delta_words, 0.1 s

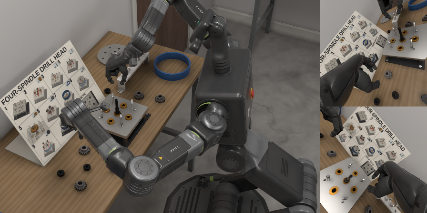R -172 1215 1436, -1 100 0, -99 -1 13, 12, tips 15 28 124, 15 66 126, 7 44 74, -10 40 66, -21 39 59. L -294 1248 1198, 0 100 0, 37 0 -93, 34, tips 15 -22 124, 24 -71 125, 6 -71 125, -10 -40 66, -21 -39 60. Camera 1391, 0 68 73, 100 0 0

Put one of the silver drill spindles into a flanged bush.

R right 3 down 8 away 41 ccw 4 open 1t500500500i500501500m500500499l500500501 L down 1 near 1 tipaway 0 open 1t500500500i500500500m500500500r500500500l500500500
